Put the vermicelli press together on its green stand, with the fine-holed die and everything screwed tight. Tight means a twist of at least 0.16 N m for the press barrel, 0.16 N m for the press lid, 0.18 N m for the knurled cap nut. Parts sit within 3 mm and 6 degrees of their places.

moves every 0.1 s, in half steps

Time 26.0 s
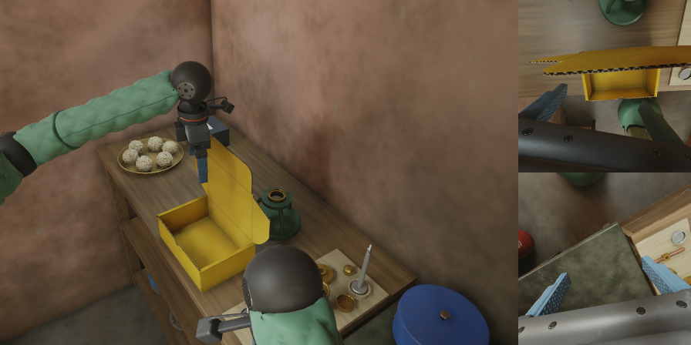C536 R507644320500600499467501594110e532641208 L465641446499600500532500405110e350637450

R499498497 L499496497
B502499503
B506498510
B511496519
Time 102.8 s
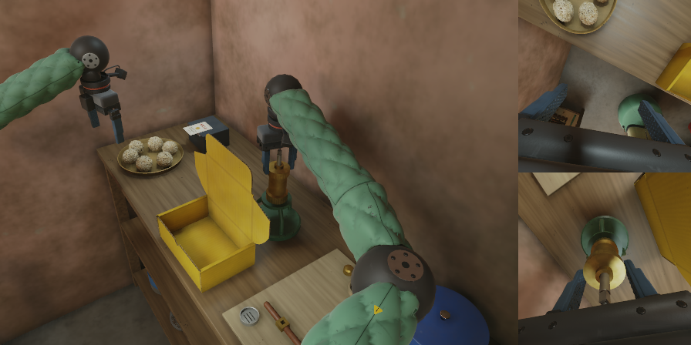C536 R516652461501600501403501476060e549615339 L399641483499600500574500433110e297636430

R500498493499610502500e484508511
R500498493499612502500
R498498492499612502500
R497498493500610504500e486508512
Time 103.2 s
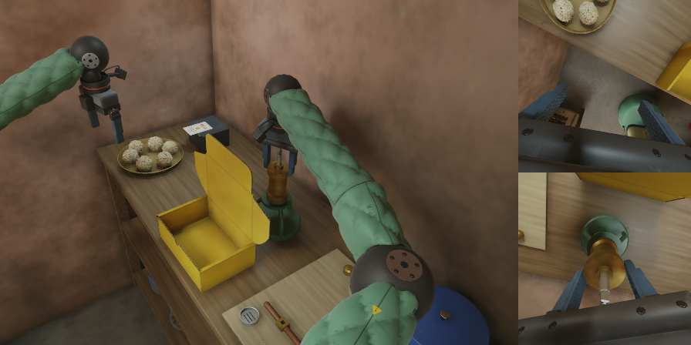C536 R516653461502600501417501556059e549616339 L399641483499600500574500433110e298636430

R497498493500610504500
R497498493501610503500
R497498493501608503500e486512512
R496498495501610503500
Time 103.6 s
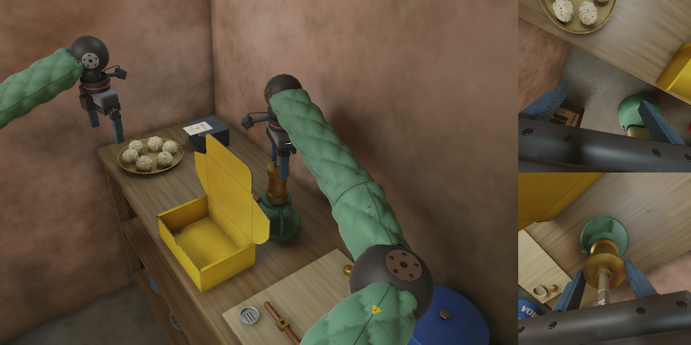C536 R516653461501600499485501599060e549616339 L399641483499600500574500433110e297635429

R496498495502608501500e485508514
R496498495502608501500
R498498496502610501500
R498498496502594501500e486506512
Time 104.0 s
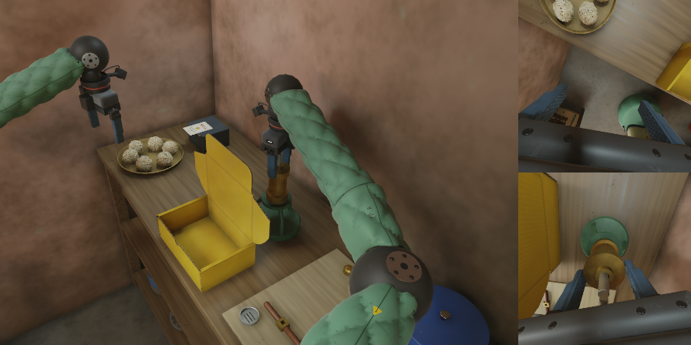C536 R516653461500600499563501578059e549617339 L399641483499600500574500433110e297635429

R498498496503570499500
R498498496503542499500
hold
hold
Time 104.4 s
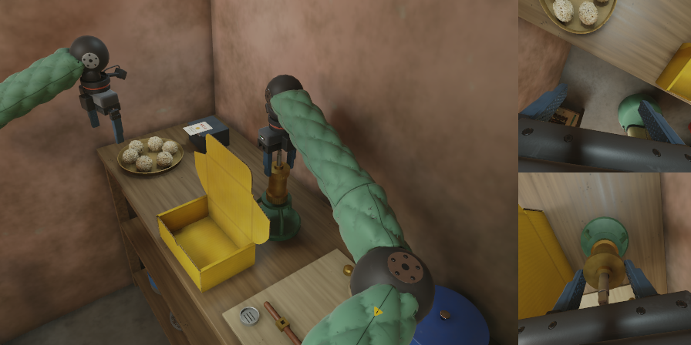C536 R516653461499600500585501553060e549617339 L399641483499600500574500433110e297635429

R500496496500500500500
hold
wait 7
R500496496500500500514
R500496496500500500511
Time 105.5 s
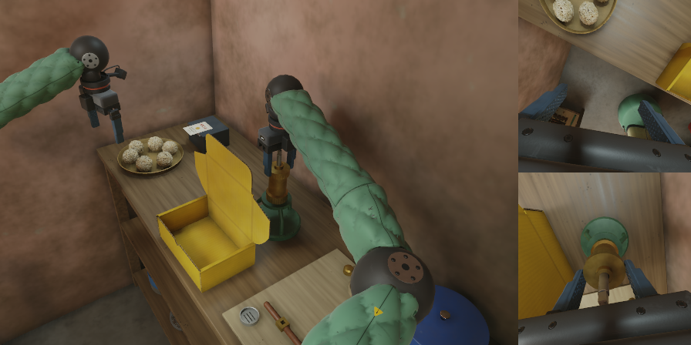C536 R516653461499600500585501553061e549617339 L399641483499600500574500433110e297635429

hold
hold
R499496497501488498500
R498496499501462498500
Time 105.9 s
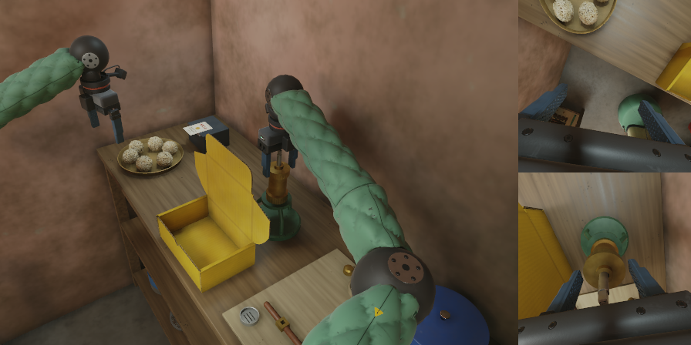C536 R516653461500600500583500556070e550617339 L399641483499600500574500433110e297635429

R497496498500432500500
R498498496500408500500e485502510
R500498496500396500500 Le510508506
R500494496500392500500
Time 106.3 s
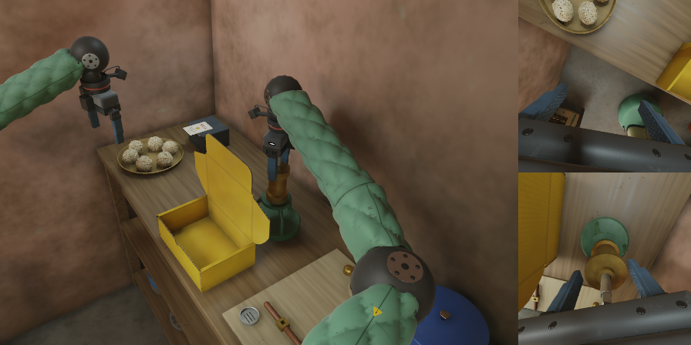C536 R516653461500600500532500595071e549616339 L399641483499600500574500433110e297636430

R499494497500390500500
R500500496500390500500
R499498497500394500500e485504510
R499496497500392500500
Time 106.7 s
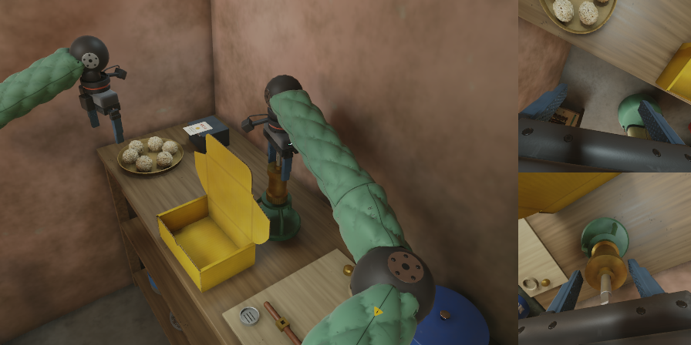C536 R515653461500600500451500587071e549616339 L399641483499600500574500433110e297636430

R499494497501392498500
R499496497501392498500e485500514
R502498497500392500500
R502496497500394500500
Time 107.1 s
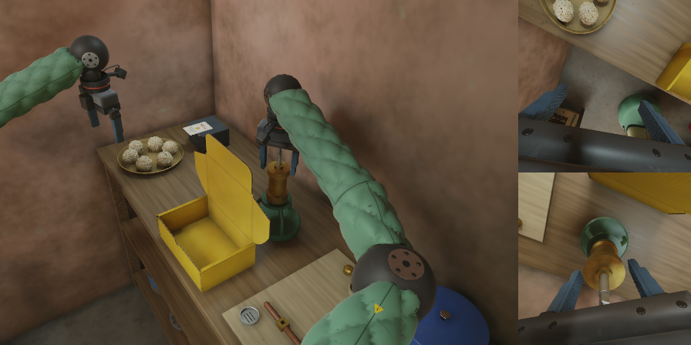C536 R515652461501600501403500523071e550615339 L399641483499600500574500433110e297634429

R500498496500390500500e484506516
R499496497500390500500 Le514514508
R499496497501394498500
R499498497501394498500e484502511
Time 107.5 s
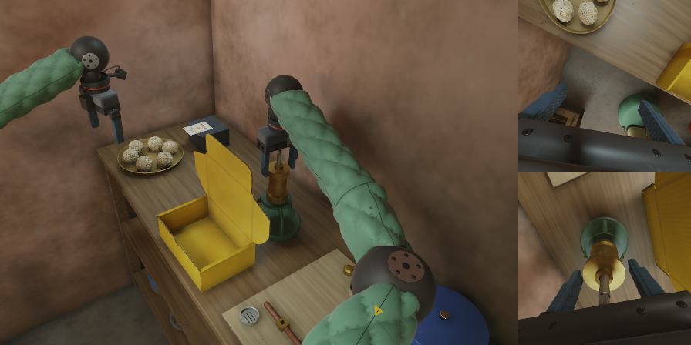C536 R516653461500600501418501443071e550616339 L399641483499600500574500433110e297636429

R499494497500392500500 Le510506506
R502496497500392500500
R500496496501390498500
R500500496501408498500
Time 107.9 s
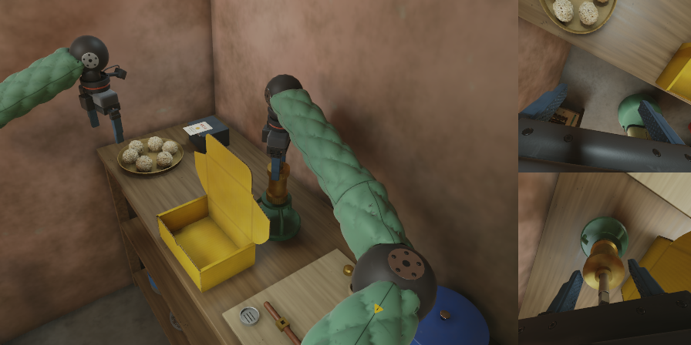C536 R516653461500600501486501401071e550615339 L399641483499600500574500433110e297635429

R499496497500434500500
R499496497500464500460
R499496497500486500460
R500496496500498500460
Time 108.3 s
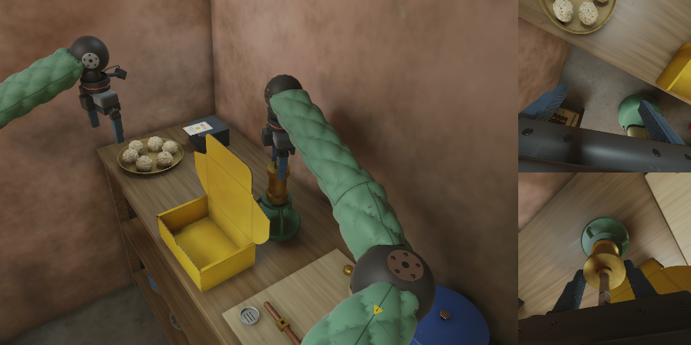C536 R516653461500600501519501402059e549616339 L399641483499600500574500433110e297635429

R500496496500500500490
R500496496500514500490e485498510
R500496496500538500490
R500496496500564500500
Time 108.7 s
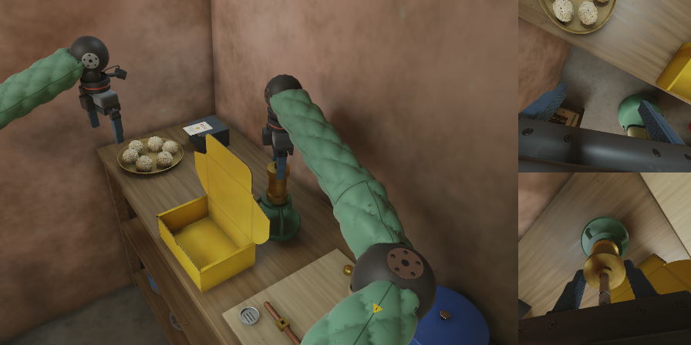C536 R516653461500600501506501400059e549615339 L399641483499600500574500433110e297636430

R501496494500586500500
R500498493500600500500e487506511
R500498493500606500500
R500498493500608500500
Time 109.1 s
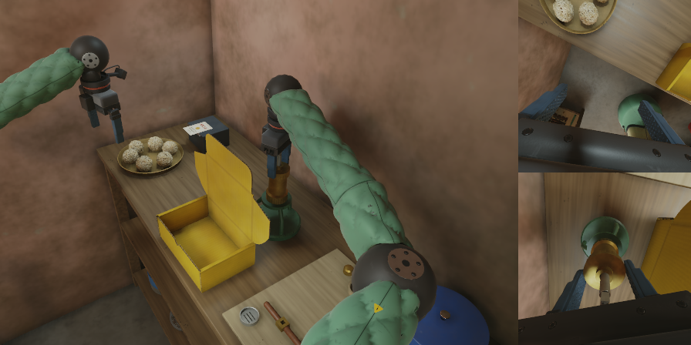C536 R516653461500600501439501420059e550615339 L399641483499600500574500433110e297635429

R500498493500608500500e484506516
R500498493499604502500
R500496493499606502500
R500496493499606502500e483506513
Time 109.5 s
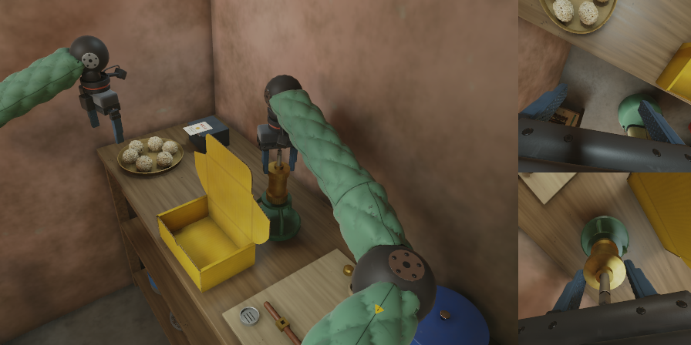C536 R516653461501600501401501488059e550616339 L399641483499600500574500433110e297634429

R498496492499608502500
R498496492499608502500
R497496493499608502500e482508515
R499496495501606503500
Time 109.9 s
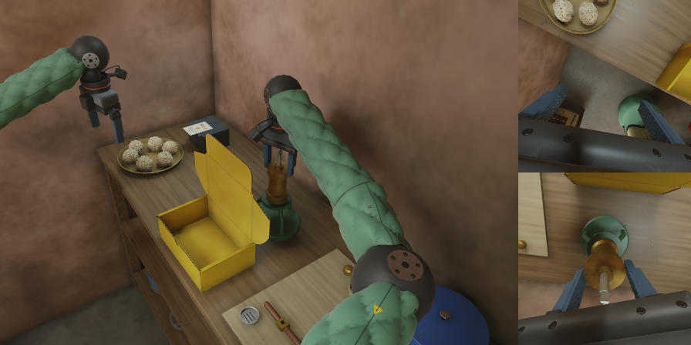C536 R516653461502600500424501565059e549616339 L400641483499600500574500433110e297635429

R499496495501604503500e484508511
R499496495501606503500 Le512510507
R499496495501606503500
R499496495502606501500
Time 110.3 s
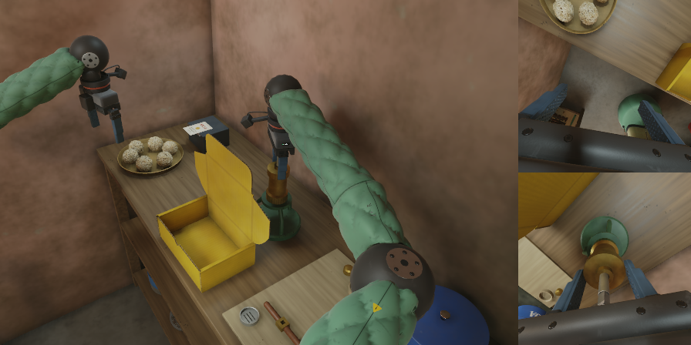C536 R516653461501600499494501600059e549615339 L399641483499600500574500433110e297635429

R499496495502604501500
R499496495502598501500e487510511
R499496495502584501500
R498496496503568499500
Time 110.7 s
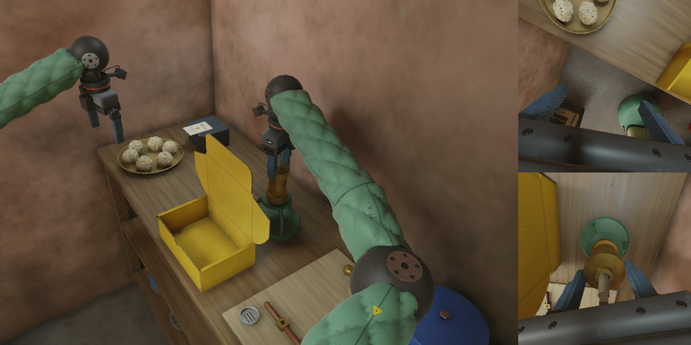C536 R516653461499600500562501579059e549617339 L399641483499600500574500433110e297635429

R498496496501552498500
R498496496501542498500
R498496496503534499500e487504511
R498496496501522498500
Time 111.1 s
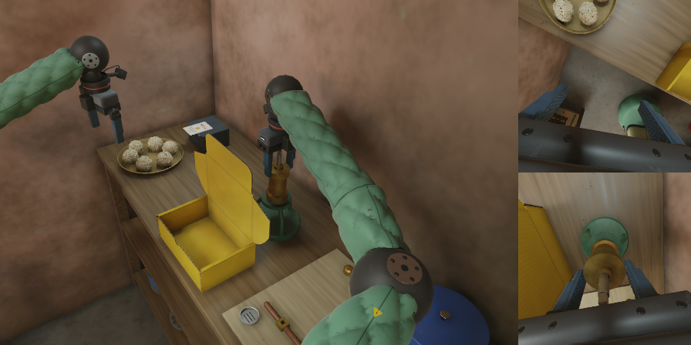C536 R516653461499600500583501555060e549617339 L399641483499600500574500433110e297635429

hold
R498496496500506500500
hold
hold
R500496496500500500500
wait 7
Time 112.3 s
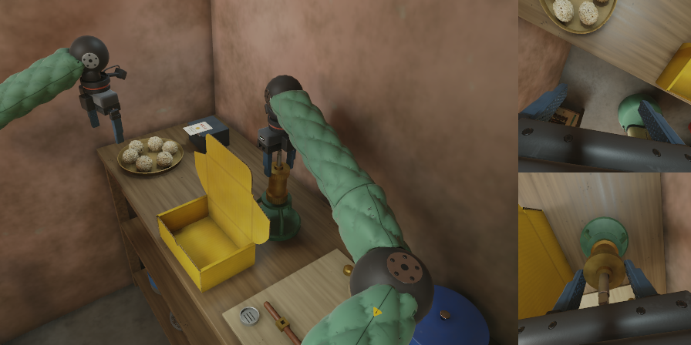C536 R516653461500600500584500554060e549617339 L399641483499600500574500433110e297636430

R500496496500500500515
R500496496500500500514
hold
hold
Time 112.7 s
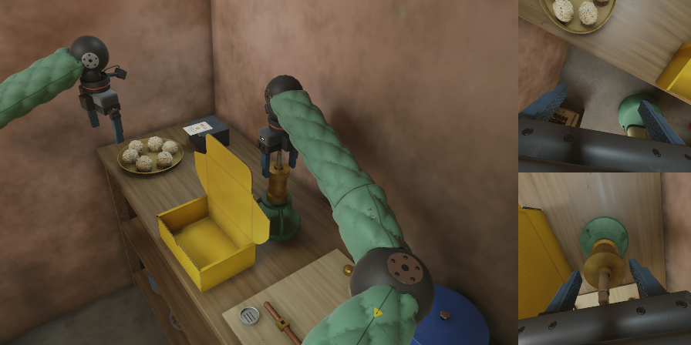C536 R516653461500600500584500554074e549617339 L399641483499600500574500433110e297636430

R499494497
R498480499500504500500
R498458499502506501500
R498432496502502501500
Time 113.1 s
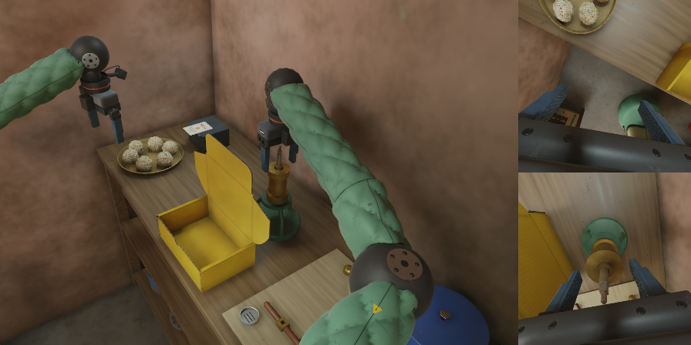C536 R516647461499600500585500552074e549615339 L399641483499600500574500433110e297636430

R497414489500494500500
R496406472500470500500e490454501
R498408452500444500500e507450484
R502428422500426500500e535450460
